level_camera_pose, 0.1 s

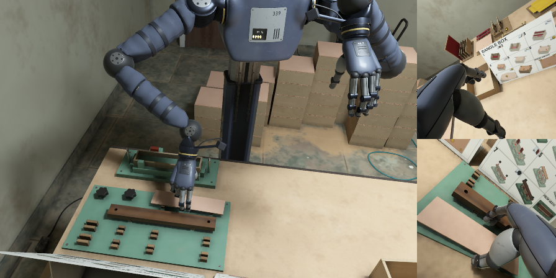R -37 865 720, 0 100 -1, -17 -2 -99, 70, tips 15 5 125, 23 90 126, 6 91 125, -10 40 65, -21 39 59. L 338 439 683, 0 100 0, -14 0 99, 96, tips 15 12 123, 21 -106 124, 4 -106 125, -13 -107 122, -28 -104 102. Base. Camera 902, 2 65 76, 100 -3 0
R491716430500600499483498401070t500500500i500500500m500500500r500500500l500500500 L584610421500600500486500599096t500500500i500500500m500500500r500500500l500500500 B500500500

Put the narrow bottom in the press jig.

R491719430500600498483498401062t500503500i500496500m500496500
